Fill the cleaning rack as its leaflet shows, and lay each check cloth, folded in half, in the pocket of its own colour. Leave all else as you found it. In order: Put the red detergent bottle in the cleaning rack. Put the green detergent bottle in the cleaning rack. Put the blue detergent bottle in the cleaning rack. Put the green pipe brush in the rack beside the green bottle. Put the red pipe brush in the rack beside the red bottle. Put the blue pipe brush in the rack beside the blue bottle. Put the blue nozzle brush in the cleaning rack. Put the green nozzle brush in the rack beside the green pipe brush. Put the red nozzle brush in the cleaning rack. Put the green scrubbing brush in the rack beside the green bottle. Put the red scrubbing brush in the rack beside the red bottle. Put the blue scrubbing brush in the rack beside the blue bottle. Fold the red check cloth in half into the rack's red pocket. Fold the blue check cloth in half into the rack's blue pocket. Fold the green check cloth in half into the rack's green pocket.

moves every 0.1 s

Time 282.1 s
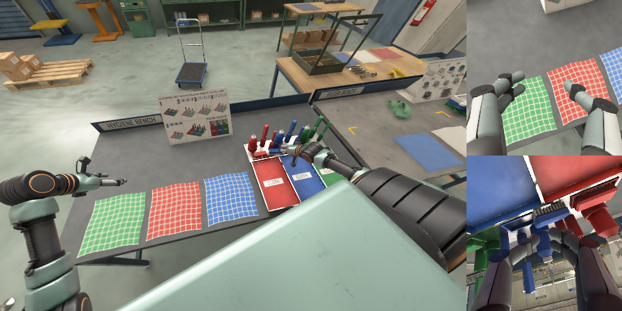C554 R574674387483574566403477501021t500480646i512519646m488518646e614599282 L385636319507585552599500486062t500540645i512462646m488461646e409621223 E473554

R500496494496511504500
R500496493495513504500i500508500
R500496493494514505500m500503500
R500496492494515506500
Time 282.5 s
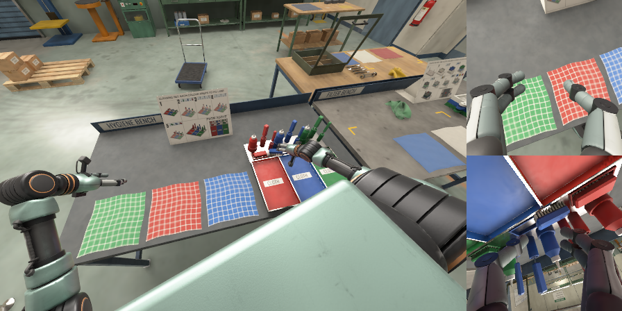C554 R575673385490577562406471520051t500465646i512533646m488534646e615598283 L385636319507585552599500486062t500540645i512462646m488461646e409621223 E473554

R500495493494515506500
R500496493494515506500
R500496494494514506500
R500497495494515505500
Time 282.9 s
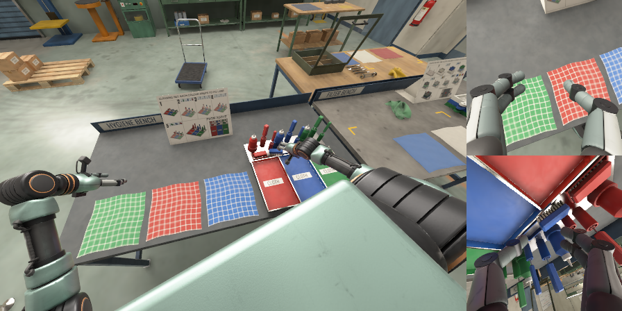C554 R575672382496582557416466543052t500465646i512534646m488534647e615597284 L385636319507585552599500486062t500540645i512462646m488461646e409621223 E473554

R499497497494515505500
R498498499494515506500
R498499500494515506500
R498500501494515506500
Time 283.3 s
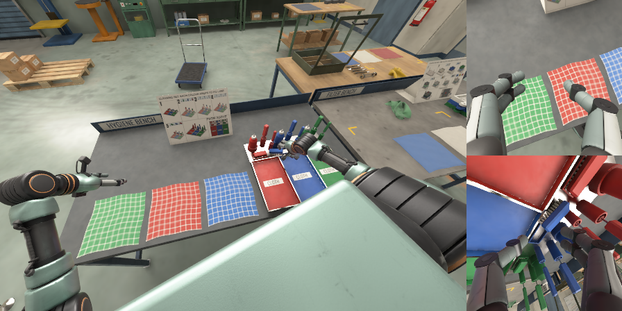C554 R575672382501587550431465563052t500465645i512534646m488534647e612600286 L385636319507585552599500486062t500540645i512462646m488461646e410621223 E473554

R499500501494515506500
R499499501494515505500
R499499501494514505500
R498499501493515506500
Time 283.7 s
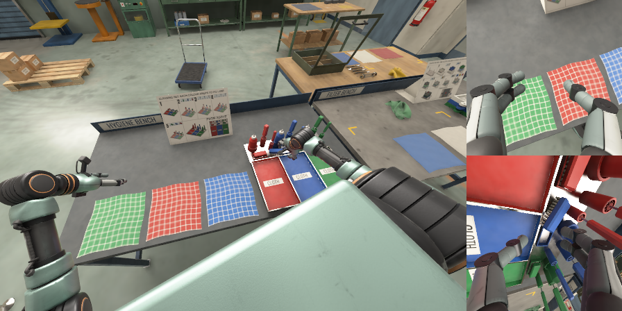C554 R574672383503591542447466578052t500465645i512534646m488534647e607604289 L385636319507585552599500486062t500540645i512462646m488461646e409621223 E473554

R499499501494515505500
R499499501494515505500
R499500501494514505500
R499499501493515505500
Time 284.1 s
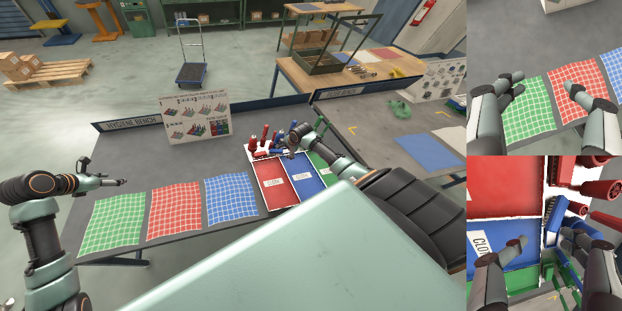C554 R574672384504595531471471591052t500465645i512534646m488534647e603606293 L385636319507585552599500486062t500540645i512462646m488461646e410621223 E473554

R499499501493515505500
R498501504493515505500
R497502507493514504500
R496504510492514504500
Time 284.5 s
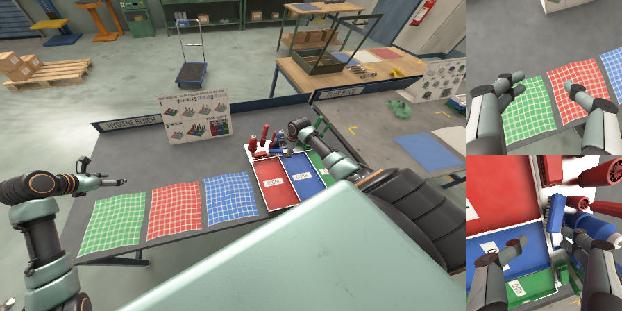C554 R573673385503598522491479597052t500465645i512534646m488534647e596609298 L385636319507585552599500486062t500540645i512462646m488461646e409621223 E473554

R496504512492514504500
R496504511493513503500
R496504509495511503500
R497502506496508502500
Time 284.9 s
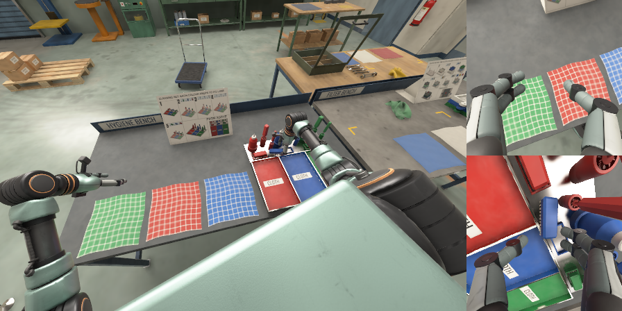C554 R571676390500600509513491599052t500465645i512534646m488534647e587609306 L386636319507585552599500486062t500540645i512462646m488461646e410621223 E473554

R498501504497506501500
hold
R500499500500501500500
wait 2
R500500499
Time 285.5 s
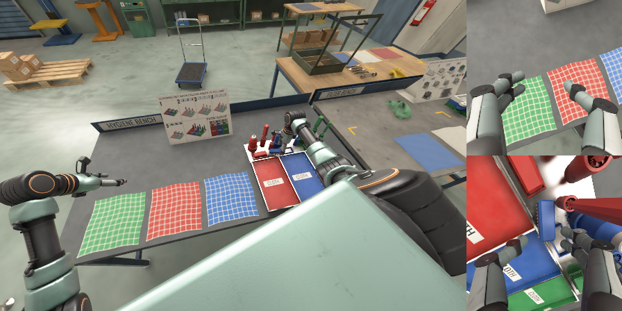C554 R571676391499600506519494598052t500465645i512534646m488534647e583609309 L386636319507585552599500486062t500540645i512462646m488461646e410621223 E473554

R500502499
R499504499
R499504500
R500504500
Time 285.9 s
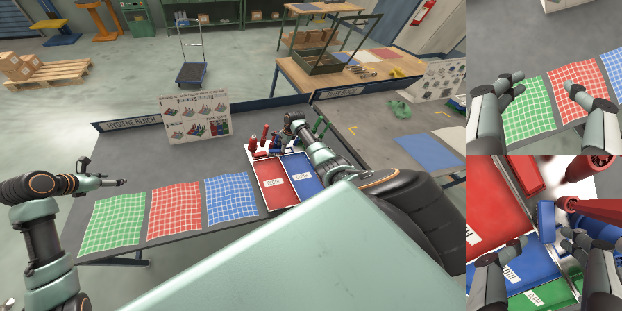C554 R570678392500600506519494598052t500465645i512534646m488534647e582609310 L385636319507585552599500486062t500540645i512462646m488461646e410621223 E473554

R500504500
R499505500
R499505500
R499504500
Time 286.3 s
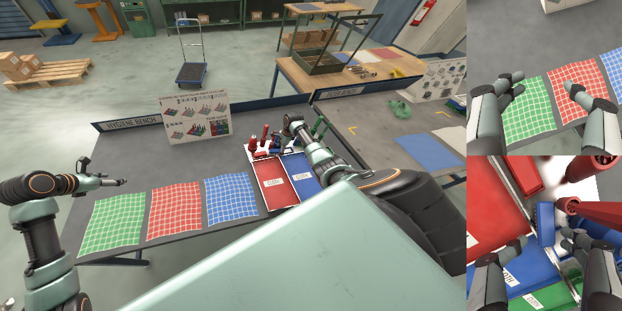C554 R570681392499600506519494598052t500465645i512534646m488534647e581610310 L385636319507585552599500486062t500540645i512462646m488461646e410621223 E473554

R500504500
R500504500
R500504500
R500504499
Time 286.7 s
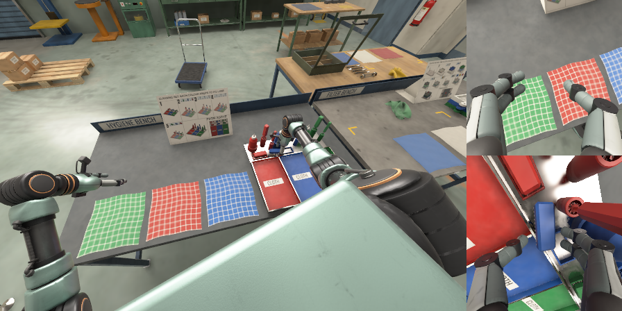C554 R570683393499600506519494598052t500465645i512534646m488534647e579610311 L386636319507585552599500486062t500540645i512462646m488461646e410621223 E473554

R499504499
R500505499
R500505500
R500504500
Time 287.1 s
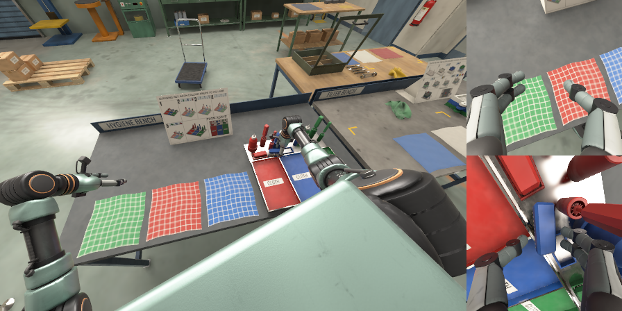C554 R570686393499600506519494598052t500465645i512534646m488534647e578610312 L386636319507585552599500486062t500540645i512462646m488461646e410621223 E473554

hold
hold
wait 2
Rt500505500i500495500m500495500
hold
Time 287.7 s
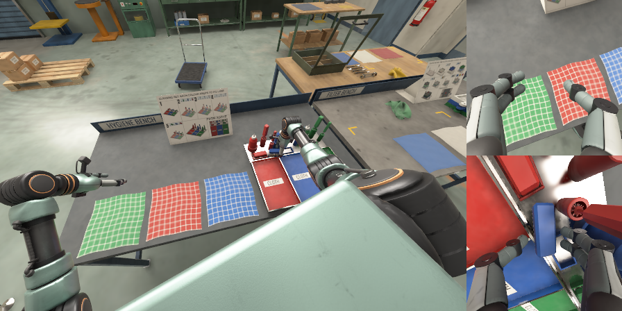C554 R570686393500600506519494598050t500466646i512533646m488533647e577610312 L386636319507585552599500486062t500540645i512462646m488461646e410621223 E473554

Rt500505500i500495500m500495500
Rt500505500i500495500m500495500
Rt500505500i500495500m500495500
Rt500505500i500495500m500495500
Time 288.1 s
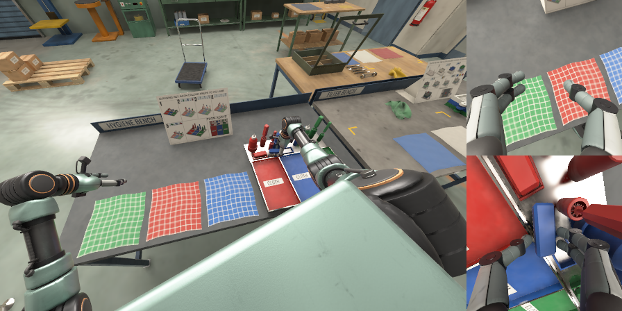C554 R570686393500600506519494598037t500473646i512527647m488527647e577610312 L386636319507585552599500486062t500540645i512462646m488461646e410621223 E473554

Rt500505500i500495500m500495500
Rt500505500i500495500m500495500
Rt500500499i500501500m500495500
Rt500503499i500498499m500498499
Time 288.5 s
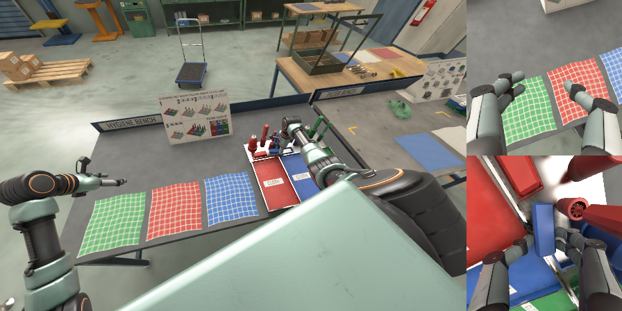C554 R570686393500600506519494598032t500475646i512525647m488523647e577610312 L386636319507585552599500486062t500540645i512462646m488461646e410621223 E473554

Rt500509497i500494498m500495498
Rt500514496i500489497m500492497
Rt500514495i500489497m500491497
Rt500513496
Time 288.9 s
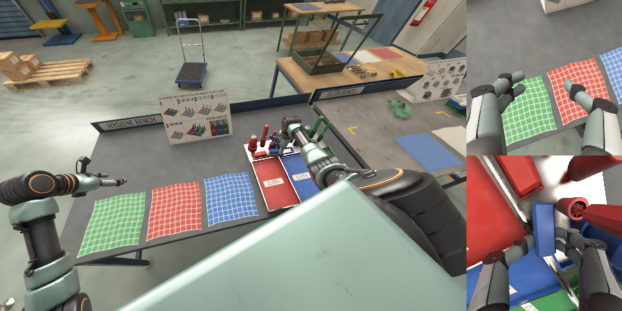C554 R570686393500600506519494598029t500477645i512523646m488522646e577610312 L386636319507585552599500486062t500540645i512462646m488461646e410621223 E473554

hold
hold
R500493498
R500488497
R503484497501499501500
